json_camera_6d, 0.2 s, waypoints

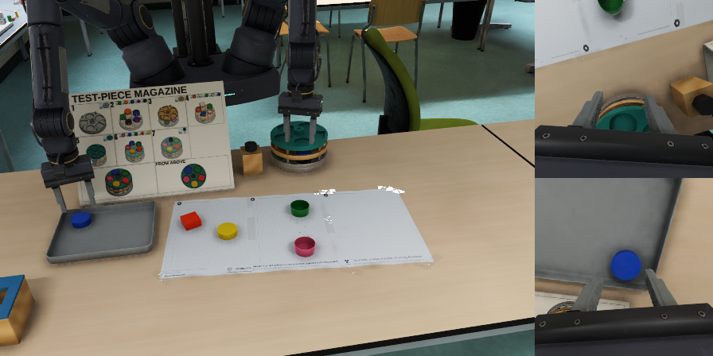R -474 64 1170, 3 85 53, -93 22 -30, 58. L 88 -109 1277, 1 89 46, -96 -12 25, 57. Base. Camera 722, -3 -85 -53
{"right": {"position": [-0.474, 0.064, 1.170], "rotation": [0.373, 0.480, -0.794, -0.927, 0.223, -0.301], "gripper": 0.058}, "left": {"position": [0.088, -0.109, 1.277], "rotation": [-0.281, 0.444, -0.851, -0.960, -0.122, 0.253], "gripper": 0.057}, "base": [0.000, 0.000, 0.000]}

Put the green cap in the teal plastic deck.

{"right": {"position": [-0.475, 0.064, 1.170], "rotation": [0.371, 0.480, -0.795, -0.928, 0.221, -0.300], "gripper": 0.058}, "left": {"position": [0.085, -0.079, 1.240], "rotation": [-0.329, 0.465, -0.822, -0.944, -0.146, 0.296], "gripper": 0.061}, "base": [0.000, 0.000, 0.001]}
